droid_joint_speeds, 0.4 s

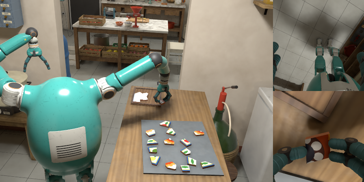R joints 27 122 -71 87 134 -52 46, 196 -696 68, -1 0 -100, 12 -99 0, 32, tips 0 -26 130, 12 23 131, -12 23 131. L joints 100 52 -50 96 -75 115 -19, 420 128 314, 0 0 -100, 0 -100 0, 126, tips 0 75 145, 12 -74 147, -12 -74 147. Torso joints 486. Base. Camera -1276 41 993, 83 -30 -46, -32 -95 4

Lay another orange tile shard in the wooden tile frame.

[0.34, -0.84, 0.79, -0.72, -0.96, -0.85, 1.60, 0.86, 0.000, 0.000, 0.000, 0.000, 0.000, 0.000, 0.000, 0.000, 0.000, 0.00, 0.00, 0.00, 0.00, 0.00, 0.00, 0.00, 0.00, 0.000, 0.000, 0.000, 0.000, 0.000, 0.000, 0.000, 0.000, 0.000, 0.000, 0.000, 0.000, 0.000]
